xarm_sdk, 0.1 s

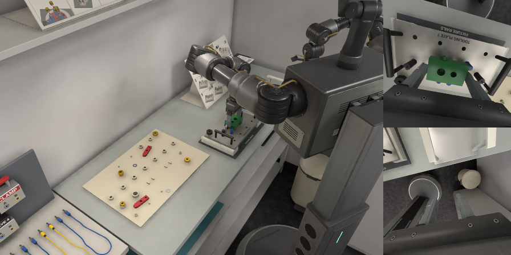R 428 -252 200, 0 0 -100, 50 -87 0, 44. L 471 118 93, 0 0 -100, -50 87 0, 90. Base. Camera -552 832 1043, 70 -33 -63, -43 -90 0
right.set_servo_cartesian([427.7, -252.4, 200.4, 179.9, 0.1, 29.9])
right.set_gripper_position(339)
left.set_servo_cartesian([470.9, 117.7, 92.7, 179.8, -0.1, -150.3])
left.set_gripper_position(693)
base.move(0.0, 0.0, 0.0)

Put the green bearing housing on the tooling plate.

right.set_servo_cartesian([427.5, -252.2, 200.5, 179.9, 0.1, 29.9])
left.set_servo_cartesian([471.1, 117.5, 87.3, 180.0, 0.0, -150.3])
left.set_gripper_position(801)
